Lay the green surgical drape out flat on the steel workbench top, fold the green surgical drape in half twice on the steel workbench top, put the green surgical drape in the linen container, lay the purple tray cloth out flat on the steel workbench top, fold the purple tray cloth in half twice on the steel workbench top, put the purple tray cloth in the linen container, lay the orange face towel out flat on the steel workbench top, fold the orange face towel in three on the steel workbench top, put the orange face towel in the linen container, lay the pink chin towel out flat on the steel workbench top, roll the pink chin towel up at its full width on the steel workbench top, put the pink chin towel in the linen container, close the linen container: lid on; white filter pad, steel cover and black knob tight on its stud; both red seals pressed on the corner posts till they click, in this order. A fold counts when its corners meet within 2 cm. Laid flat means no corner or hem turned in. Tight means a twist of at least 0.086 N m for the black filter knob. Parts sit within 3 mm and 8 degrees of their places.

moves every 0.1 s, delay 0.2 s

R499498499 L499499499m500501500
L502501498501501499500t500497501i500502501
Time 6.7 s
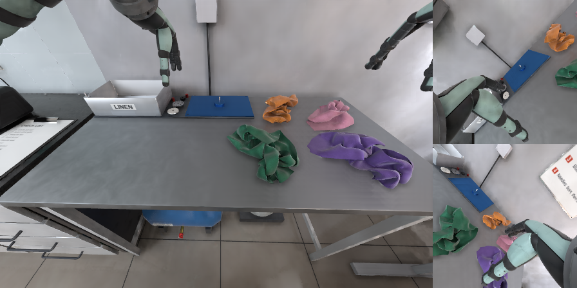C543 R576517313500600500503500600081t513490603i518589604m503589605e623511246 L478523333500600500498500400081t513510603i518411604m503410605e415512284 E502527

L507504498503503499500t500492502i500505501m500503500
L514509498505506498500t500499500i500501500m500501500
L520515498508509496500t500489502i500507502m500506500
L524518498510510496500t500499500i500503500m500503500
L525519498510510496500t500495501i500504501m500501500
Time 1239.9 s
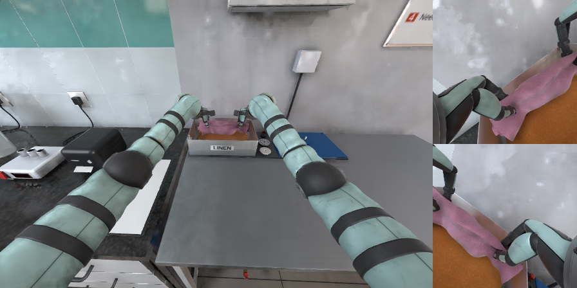C537 R530584402477595519503481598001t513527604i516540605m504540606e559563300 L490584402524595518498520402002t513473605i518459605m504458606e455557302 E501527

R500504492498500500500 L499504491498500500500
R499503491498500500500 L499503491
R500502490 L499502490498501500500
R500502489498500501500 L499502488
R500502489 L500502488498500500500
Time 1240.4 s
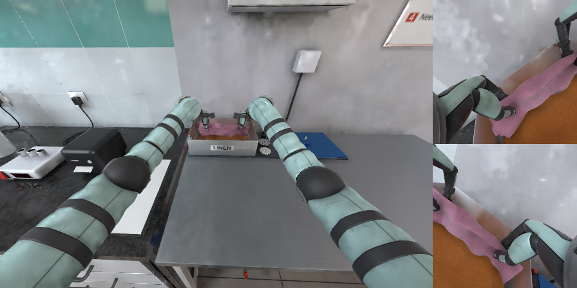C537 R530587399477596517504483599001t513527604i516540605m504540606e561568298 L491587399524596516497517401002t513473605i518459605m504458606e452562302 E501527

R499502490498500500500 L499502489
R499501491498500500500 L499501490498500500500
R499501491498500500500 L499501491498500500500
R500502491498500500500 L499502491498500500500
R500502492498500500500 L500501491498500500500
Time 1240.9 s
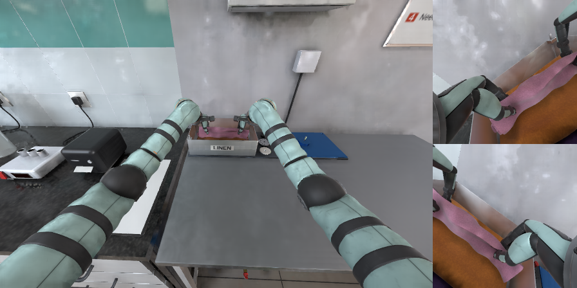C537 R530589394477596514504487599001t513527604i516540605m504540606e563573297 L490589395524596512497513401002t513473605i518459605m504458606e449568301 E501527

R500501493498500500500 L500502492498500500500
R500501493 L500502493
R500501494499500500500 L500501494499500500500
R500500496
L500499497
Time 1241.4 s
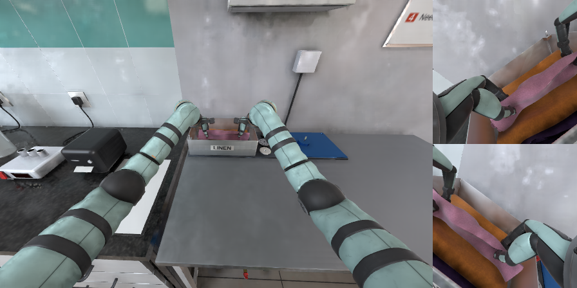C537 R530590391477597511504490599001t513527604i516540605m504540606e563575297 L490591392524597510497511401002t513473605i518459605m504458606e447571300 E501527

hold
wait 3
L499498497
R500498499
hold
hold
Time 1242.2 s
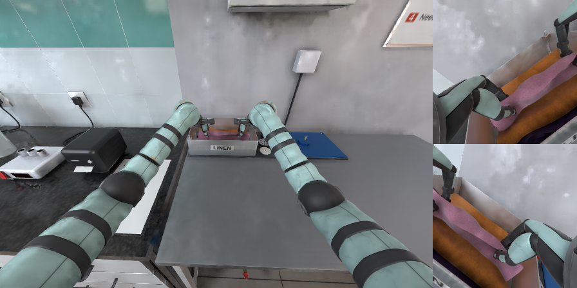C537 R530591391477597510504490599001t513527604i516540605m504540606e563575296 L490591391524597509497510401002t513473605i518459605m504458606e447571300 E501527

hold
R500499498499500500500t501520493i500487494m500493496 L500499498499500500500t502478492i498513494m500509495
R500500498t502524491i499484492m501491495 L500500498t502474489i498515492m500510494
R500501499499500500500t501520494i500489495m501495497 L500501498499500500500t502479492i498510495m500506496
R500501499498500500500t500511498i500500499m501502499 L500501499498500500500t501488497i499501499m501500498
R500500501498500500500t499499500i500513501m501513500 L500500501498500500500t500500499i501490500m501490500
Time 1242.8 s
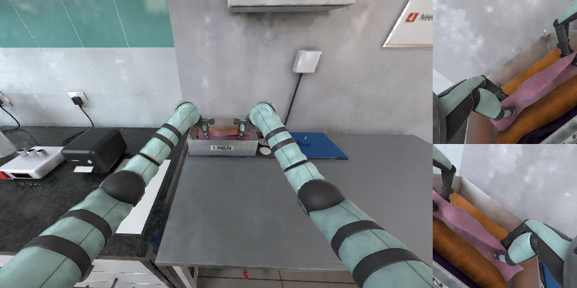C537 R530591391477597509504492600000t514527605i518540605m502539605e563575297 L490592391524597508497508400001t512472605i517459605m502458606e447571300 E501527

R500499503498500500500t499504499i500506500m501506499 L500499503498500500500t501496499i502494500m501495499
R500499504t499497500i501511500m501511500 L499499504498500500500t501503500i502489500m500490500
R500498504499500500500t499499500i500504500m501504500 L499498504t500501500i501495500m500494500
R500498503t500493500i500508500m500508500 L500498503t500507500i501492500m500489500
R500497503t500497500i500502500m500501500 L500497502t500503500i500498500m500498500
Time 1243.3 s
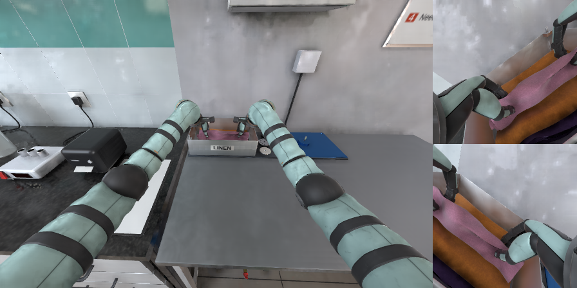C537 R530592394477597505504495600012t513528604i518552605m504552605e561569298 L490592393524597504497505400012t513472604i518448605m503447605e451565301 E501527

R500497503t500493500i500506500m500506500 L500498502t500509500i500494500m500495500
R500497502t500498500i500502500m500502500 L500497502t500506500i500498500m500499500
R500497501t500493500i500507500m500507500 L500497500t500511500i500493500m500494500
R500496499t500498500i500502500m500502500 L500496498t500506500i500498500m500499500
R500493497501500500500t500493500i500506500m500507500 L499493497501500500500t500507500i500493500m500494500
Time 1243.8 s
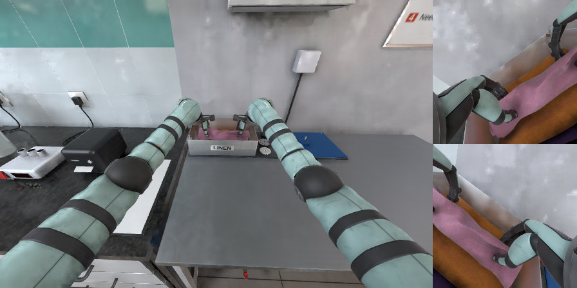C537 R530592396477597505504495600022t513522604i518557605m504557605e559565299 L491592396524597504497505400025t513480604i518443605m503442605e454561302 E501527

R500488497502500500500t500498500i500501500m500501500 L499489497502500500500t500501500i500497500m500498500
R500485497503500500500t500493500i500506500m500506500 L499484496503500500500t500505500i500492500m500492500
R500481496503500500500t500498500i500502500m500501500 L500481496t500501500i500498500m500497500
R501480496502500500500t500493500i500507500m500507500 L500480496502500500500t500506500i500493500m500493500
R501479496503500500500t500489500i500510500m500511500 L500479495503500500500t500510500i500490500m500489500
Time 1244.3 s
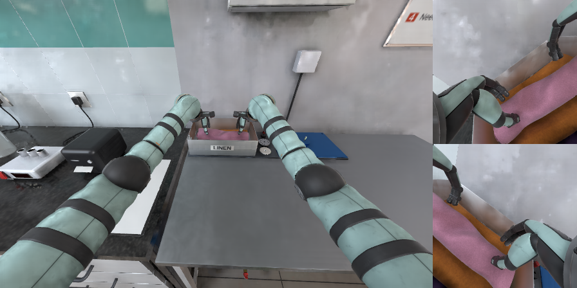C537 R530585396477597509504492600037t512515604i518564605m504564605e560564299 L490586396524597507497508400042t513488604i518434605m503434605e453560302 E501527

R500478494504500500500t500484500i500515500m500516500 L499479493504500500500t500514500i500485500m500485500
R500478492504500500500t500486500i500513500m500513500 L498478491505500499500
R499476489505500500500 L499476489505500499500
R499475487505500500500 L500475487504500500500
R500480488503500500500e506501500 L499479488503500500500
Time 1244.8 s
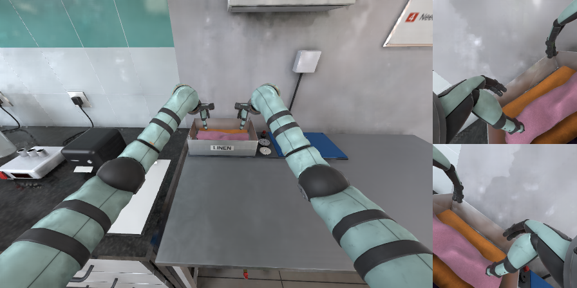C537 R530575394477596515504486599068t512499605i518580606m504580605e561565299 L490576394524596514497515401069t512501605i518419605m503419605e449562302 E501527

R500486491502500500500e505498500 L499486491502500500500
R500492495 L500493495
R499496498 L500496498
hold
hold
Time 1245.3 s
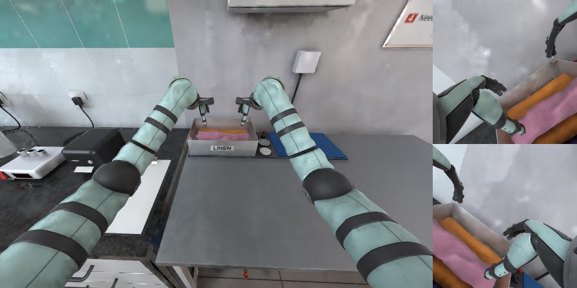C537 R530568391477595520504481598072t512497605i518581606m504581605e564567299 L490568390524595518498519402072t512503604i518419605m503418605e446564302 E501527

R504498493501499500500 L502498496500502501500t500501500
R509497486501497500500 L504497494500503502500i499499500m500499500
R516497478501495499500t501505501i500498500m500498500 L506497491499504503500
R521496472501494499500t500502500i500499500m500499500 L509497489498505503500t500502500i500498500m500498500
R523496469501494499500t500504500i500498500m500498500 L510496488498506504500
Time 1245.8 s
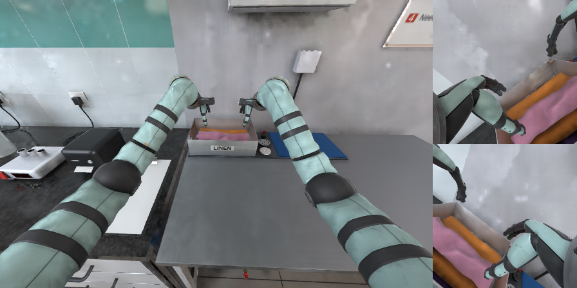C537 R532567387477595520501480598072t512497605i518581606m504581605e567570298 L491568389523596517494519402073t512504604i518418605m503418605e447564302 E501527

R523497469501494499500t500499500i500500499 L509495488498506504500t500502500i500498500m500498500
R523496469501494499500t500501500i500498500 L508496488498506504500
R522496469501493499500t500499500i500501500 L508496488498507504500t500501500i500498500m500498500
R522496470501493499500i500500501 L509496488498507504500i500499500
R522496470501493499500t500500499i500499500 L509496489498506504500t501502500i500499500m500498500
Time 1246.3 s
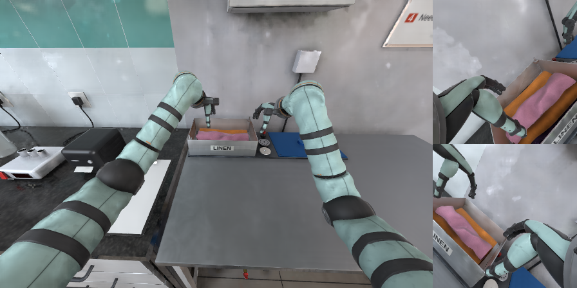C537 R545566371476595521490476597067t513500605i518579605m504579605e579581292 L496567384517598511482514403078t512506604i518415605m503416605e448563302 E501527

R522496469501493499500t500502500i500497500m500499500 L509497489498506504500
R522496469500494499500t500501500i500500499 L508497488498506504500i500499500m500498500
R522496470500494499500t500504500i500499500m500498500 L508496488498506504500t500501500
R523496470501493499500t500499500i500501500m499500500 L508496488498506504500i500498500m500498500
R523496469501493499500t500504500i500497500m500499500e521505484 L509497488498506504500
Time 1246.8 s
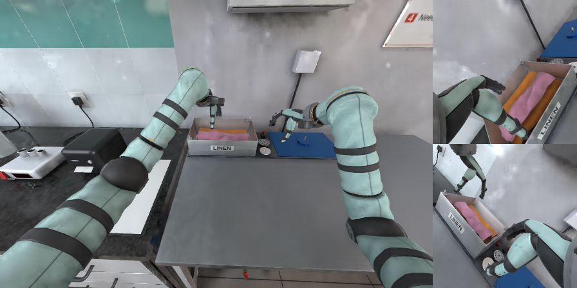C537 R557565355476595521478473594065t513501605i518578605m504578605e591587284 L501566378510599506469508405081t513508604i518413605m503413605e451561302 E501527

R522496469501493499500t500500499i500499500e520504483 L509497488498506504500t500502500m500498500
R522496470501494499500t500500499m500499500e522503482 L508496488498506504500
R521496471501494499500t500499500e521501482 L508496488498506504500i500497499
R516496477500495499500m500499500e515501485 L506497491498505503500
R510497484500496499500 L503497494499503502500
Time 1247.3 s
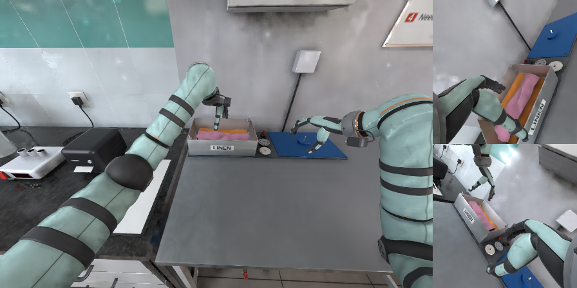C537 R569563339475594522466471589062t513503604i518577605m503577605e604590274 L506564372502600501458502409081t513510603i518414605m503411605e455559302 E501527

R504498491 L500498497
L499499498
hold
hold
hold
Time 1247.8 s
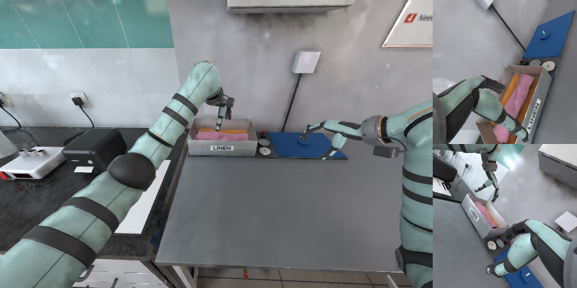C537 R573563334475594521462471588062t513502605i518577605m503577605e610590269 L508564371500600500454500411081t513510603i518411604m503411605e456558302 E501527

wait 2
R498498499 L498498499
hold
L498498498
R499498499
hold
B501498500
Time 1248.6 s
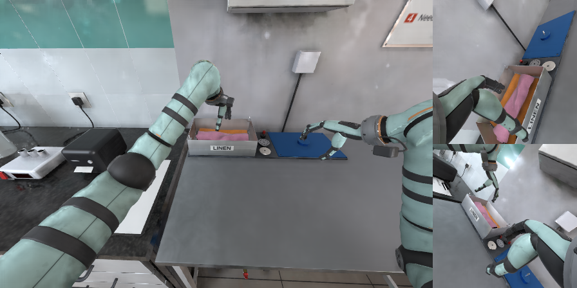C537 R573563334475595521462471588062t513502605i518577605m503577605e610590269 L508564371500600500454500411081t513510603i518411604m503411605e456558302 E501527

B502491500
L500499499500501500500 B505480500
B508470500
B510461499
B512453499
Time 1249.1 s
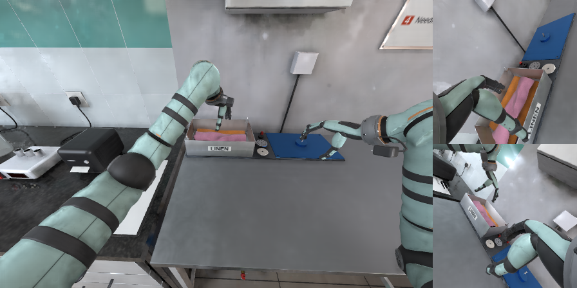C537 R574562334475595521461471588062t513502605i518577605m503577605e610590269 L508564371500600500454500411081t513510603i518411604m503411605e457558302 E501527

B514447499
B515441499
B515438499
B516436499
B516437499
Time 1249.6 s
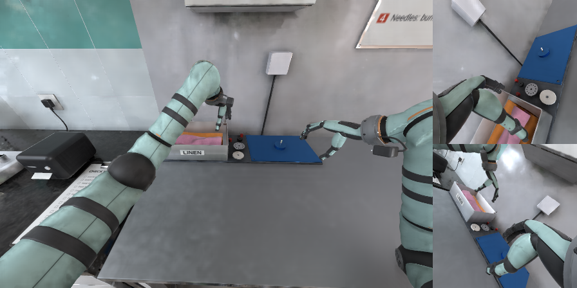C537 R573563334475595521462471588062t513502605i518577605m503577605e607590269 L508564371500600500454500411081t513510603i518411604m503411605e453558301 E501527

B516439499
B515442499
B513448499
B511455499
B510463499
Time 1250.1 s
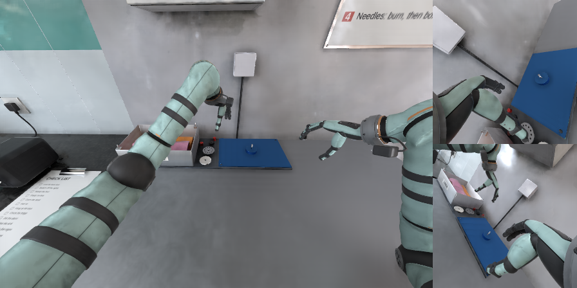C537 R573563334474594520462471588062t513502605i518577605m503577605e606590268 L507564371500600500454500411081t513510603i518411604m503411605e452558301 E501527

B507472500
B504482500
B502492500
hold
hold
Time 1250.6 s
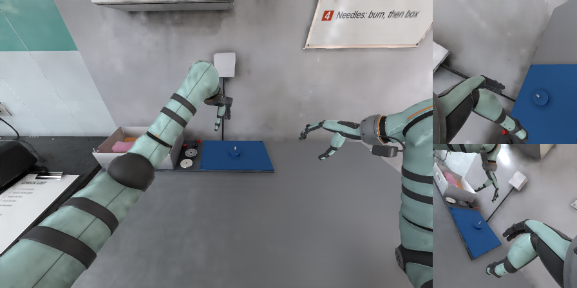C537 R572563334474594520462471588062t513502605i518577605m503577605e608590269 L507564371499600500454500411081t513510603i518411604m503411605e454558301 E501527

hold
hold
hold
hold
hold
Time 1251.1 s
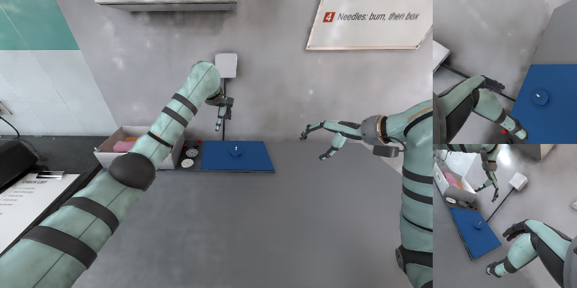C537 R573563334475595521462471588062t513502605i518577605m503577605e610590269 L508564371500600500454500411081t513510603i518411604m503411605e456558302 E501527

hold
hold
L504503499i500501501m500501500
L510508500t500497501i500503501m500502500
L516513502t500495502m500501500
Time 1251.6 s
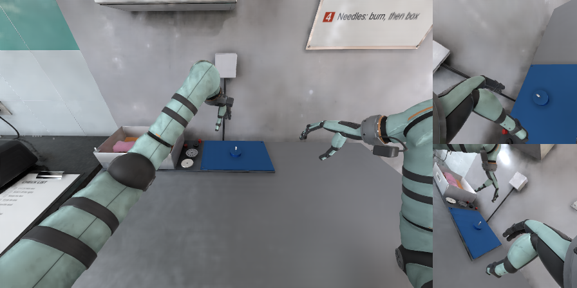C537 R573563334475595521462471588062t513502605i518577605m503577605e610590269 L508564371500600500454500411081t513510603i518411604m503411605e456558302 E501527

L520517502t500488503i500506502m500504500
L518520502500499500500t500497501i500503501m500504500
L514520502t500495501i500506501
L510519501t500503499i500499500
L508519500t500500499i500500499m500503500
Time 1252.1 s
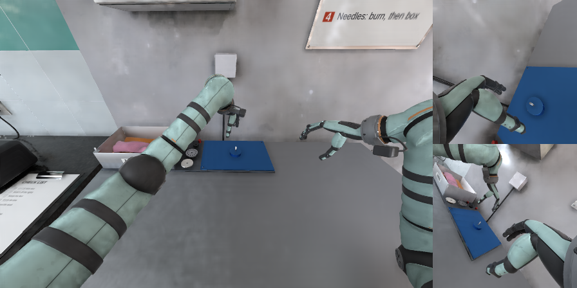C537 R573563334475595521462471588062t513502605i518577605m503577605e609590269 L517574373499600499454499411074t513502606i518416606m503415605e462558301 E501527

L506519500
L505519500t500499499i500499499m500503500
L503518500i500498499m500502500
L501516499t500499500i500497498m500502500
L500512498t500497500i500494498m500501500
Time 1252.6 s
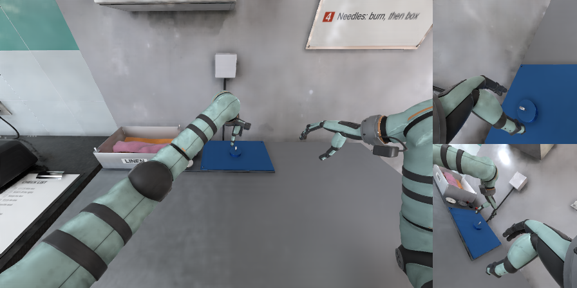C537 R573563334475595521462471588062t513502605i518577605m503577605e609590269 L522587374499600499454499411069t513502604i518421607m503419605e466562299 E501527

L500507498t500490501i500499500m500503500
Lt499500500i500497498m500501500
Li500498499
Li500497499m500499500
hold
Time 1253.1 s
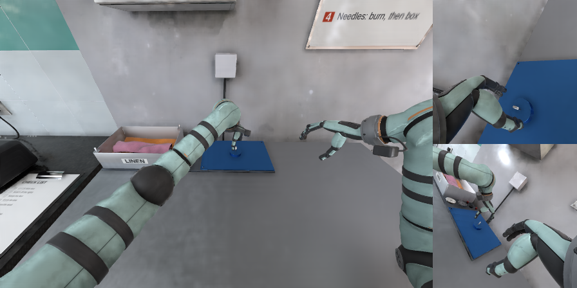C537 R573563334475595521462471588062t513502605i518577605m503577605e609590269 L523591374500600499454499411064t513497605i517420607m503421605e466564299 E501527

L498499498
L498501498
L499505499t500495501i500495499m500502500
L499509498t500499500i500494498m500501500
L499512498t500499500i500497498m500501500
L498514498
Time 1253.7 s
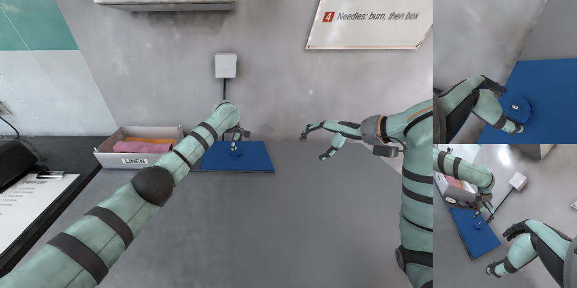C537 R573563334475595521462471588062t513502605i518577605m503577605e609590269 L523593374499600499454499411067t512500605i517420607m503421605e466565298 E501527

L498514498i501502499m500501500
L498510498t500497500i500498499
L498506498t501487501i500502501m500505500
L498503498t501500500i500498499m500501500
Lt500503500i500502499m500499500
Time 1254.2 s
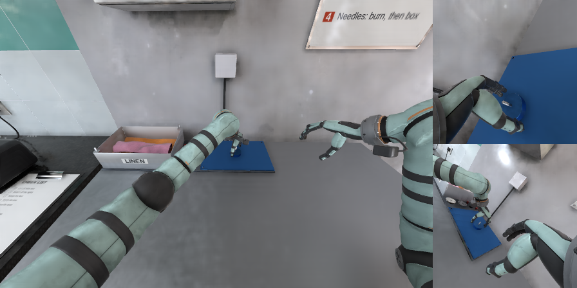C537 R573563334475595521462471588062t513502605i518577605m503577605e609590269 L522600374500600499455499411065t512499605i518420606m503422605e466569298 E501527

L499498499i500500499m500498500
Li500502499
Lt500493500i500502501m500503500
Lt500501500i500502500m500499500
Lt500496500i500503500m500502500
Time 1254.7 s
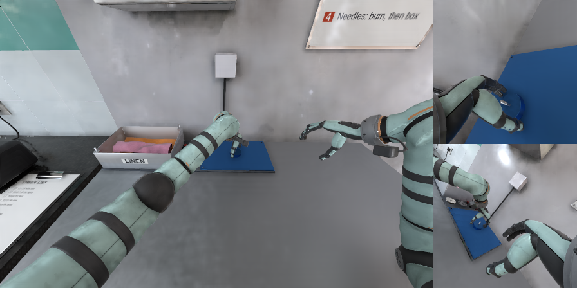C537 R573563334475595521462471588062t513502605i518577605m503577605e609590269 L522601374500600499454499411064t513498605i517421605m503423605e466569297 E501527

L498499498t500504499i500500499m500498500
L498500498m500499500
L499500498
L499501498
hold
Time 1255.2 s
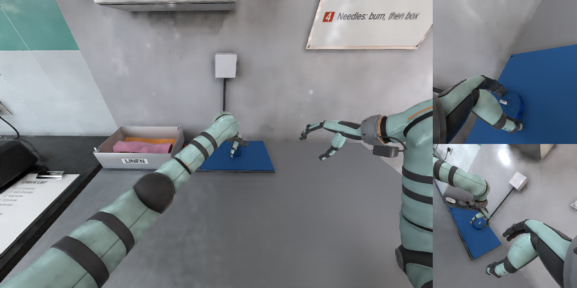C537 R573563334475595521462471588062t513502605i518577605m503577605e609590269 L522602374500600499454499411063t513498604i517423605m503423605e466570297 E501527

L498500498
L498501498
L499501498
L499500498
L499500498
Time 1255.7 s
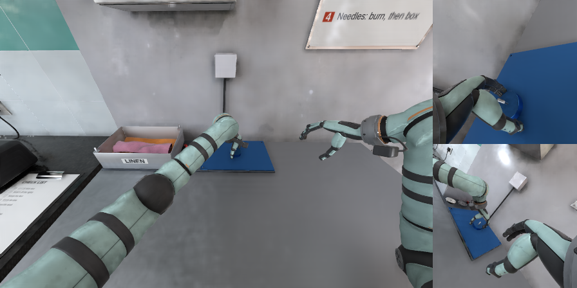C537 R573563334475595521462471588062t513502605i518577605m503577605e609590269 L522603374500600499454499411064t513499604i517422605m503423605e466570297 E501527

hold
L499498498
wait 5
L499498499
L499497500t500495500i500504500m500503500
Lt500494500i500506500m500505500
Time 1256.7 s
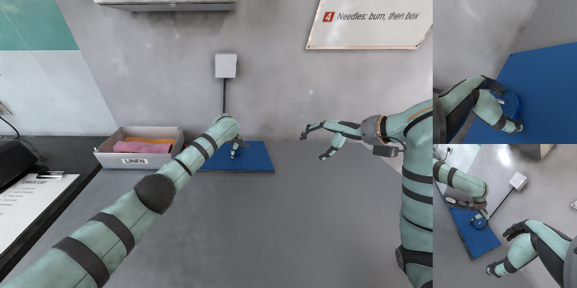C537 R573563334475595521462471588062t513502605i518577605m503577605e609590269 L523603374500600499454499411064t513499604i517422605m503422605e466570297 E501527

hold
Lt500492501i500505501m500502500
Lt500497500i500503500m500502500
Lt500495500i500505500m500505500
Lt500501500i500504500
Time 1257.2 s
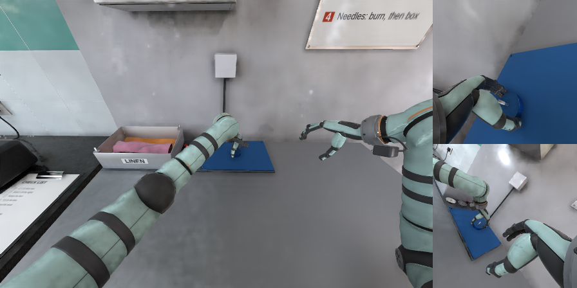C537 R573563334475595521462471588062t513502605i518577605m503577605e609590269 L523603375500600499454499411051t513492605i517429605m503427605e467569297 E501527

Li501500500m500505500
Lt500494500i500503500m500501500
Lt501481498i500510499m500504499
Lt502471494i499518497m500507498
Lt502469493i499519497m500509498
Lt503469492i499521496m500511498
hold
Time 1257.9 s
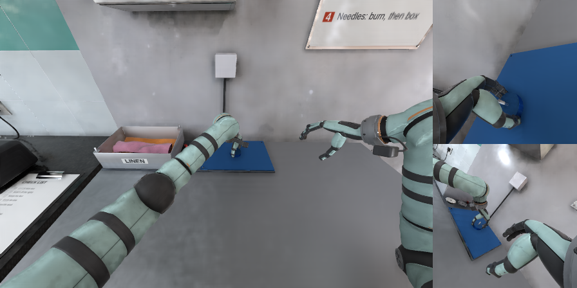C537 R573563334475595521462471588062t513502605i518577605m503577605e609590269 L523603375500600499454499411045t513489605i518432605m503432605e467570297 E501527

Lt503469492
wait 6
L499497498
L499495498
L498492497
L498489496
L499487496
L499484496
L499483496
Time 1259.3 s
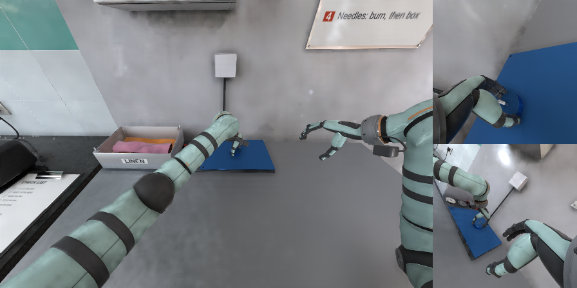C537 R573563334475595521462471588062t513502605i518577605m503577605e609590269 L523601374500600499455499411044t513489605i518432605m503433605e466569297 E501527

L498485497
L498488497
hold
hold
hold
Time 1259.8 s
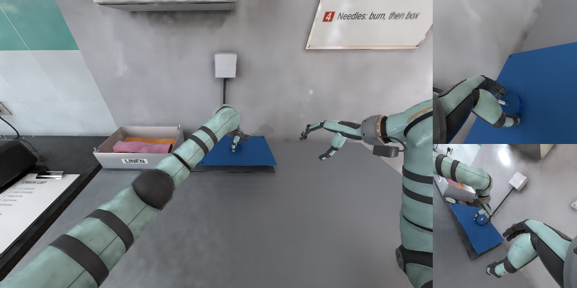C537 R573563334475595521462471588062t513502605i518577605m503577605e609590269 L523595373500600499455499411044t513489605i518432605m503433605e466567298 E501527

L499492497
L497486497
L494480496
L492476496
L490474496
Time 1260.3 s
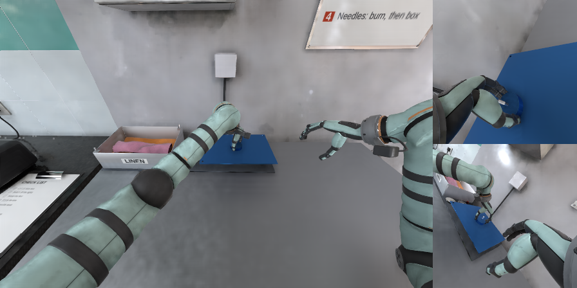C537 R573563334475595521462471588062t513502605i518577605m503577605e609590269 L522592373499600500454499411044t513489605i518432605m503433605e465567298 E501527

L488476496
L487478497
L485480498
L481482498
L478483497
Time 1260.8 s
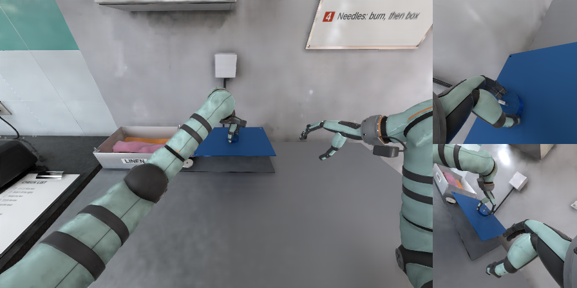C537 R573563334475595521462471588062t513502605i518577605m503577605e609590269 L517580372500600499454499411044t513489605i518432605m503433605e462564300 E501527

L474483498
L471485498
L469488498500500500500
L469490499
L469494499
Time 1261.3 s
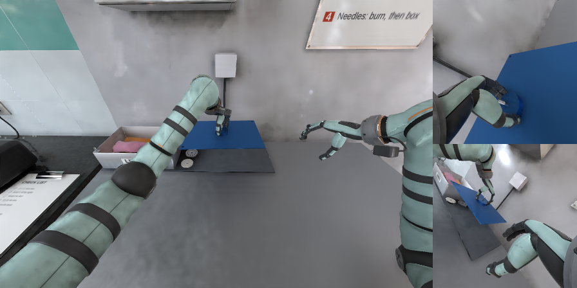C537 R573563334475594521462471588062t513502605i518577605m503577605e609590269 L505572372500600500454500411044t513489605i518432605m502433605e454564301 E501527

L468497499
L467498500
L466498500
L465498499
L464498499
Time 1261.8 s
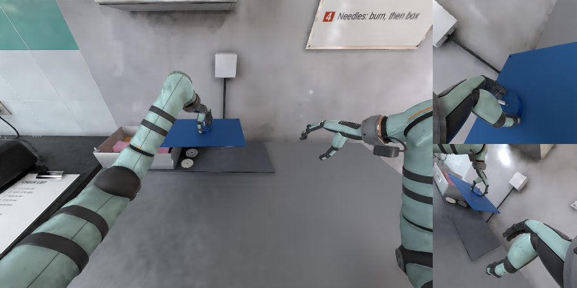C537 R573563334475594521462471588062t513502605i518577605m503577605e610590269 L486571372500600500454500411044t513489605i518432605m502433605e442568301 E501527

L463498500
L463497500500501500500
L463498500
L463498500
L464498500t501469492m502510498
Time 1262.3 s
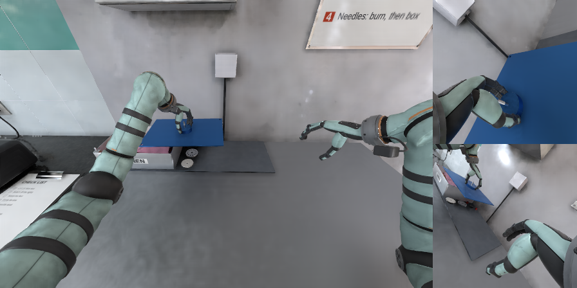C537 R573563334475595521462471588062t513502605i518577605m503577605e610590269 L466571373500600500454500411044t513489605i518432605m502433605e430571299 E501527

L466497500
L467497500
L468497500
L471497500
L473498500500500501500
